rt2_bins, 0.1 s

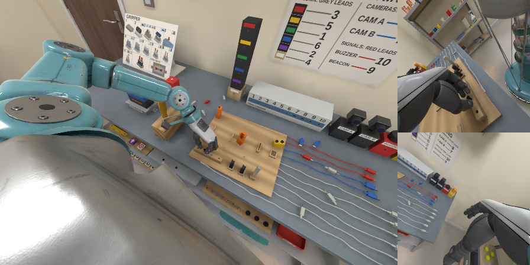R 369 -449 405, 0 0 -100, 100 0 0, 96, tips 15 -12 123, 21 106 124, 4 106 125. L 339 263 57, 0 0 -100, -26 96 0, 14, tips 15 -32 124, 24 -61 125, 7 -62 125. Base. Head 45 52. Camera 99 53 567, 43 43 -79, 71 -71 0

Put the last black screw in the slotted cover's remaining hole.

0 128 128 128 128 128 128 0 128 128 128 128 128 128 128 128 128 128 128 127 128 128 128 217 128 128 128 128 128 128 128 128 128 128 128 128 128 128
